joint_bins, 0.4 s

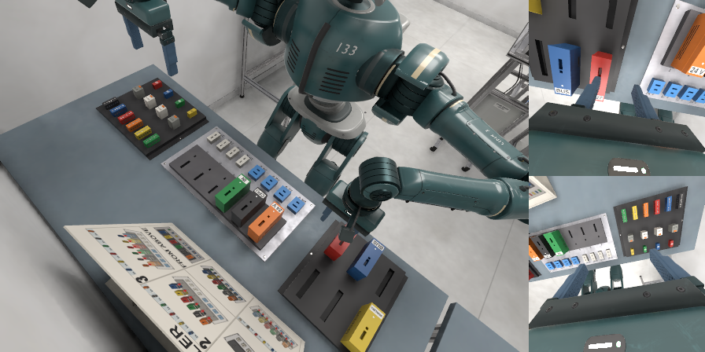R joints 109 47 -75 98 108 -116 57, 422 -229 291, 0 0 -100, 0 -100 0, 110. L joints 96 73 -95 128 -88 90 -125, 347 284 89, 1 -1 -100, 0 -100 1, 56. Torso joints 376. Base. Camera 689 271 668, -46 -29 -84, -66 74 11

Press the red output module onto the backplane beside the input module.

127 129 128 129 128 129 128 255 124 149 131 130 126 129 109 129 130 128 128 128
